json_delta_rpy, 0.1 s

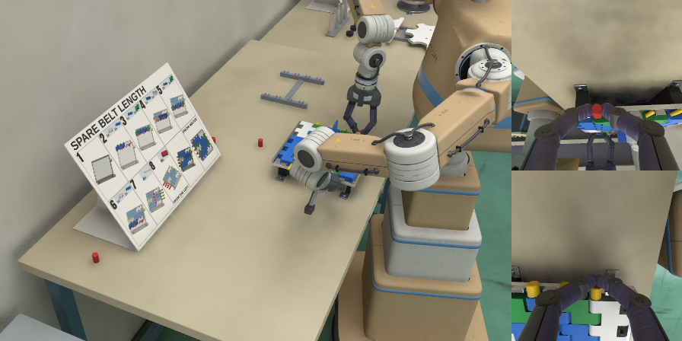R 257 -6 922, 0 2 -100, -95 30 0, 0, tips 0 -8 146, 0 4 147. L 337 251 922, -21 -68 -70, 95 -30 0, 7, tips 0 12 145, 0 -11 146. Base. Camera 384 1375 1830, 10 -78 -61, -99 -12 0

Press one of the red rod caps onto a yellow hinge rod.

{"left": {"position": {"x": -0.4, "y": -1.3, "z": -0.5}, "grip": 0.00}}
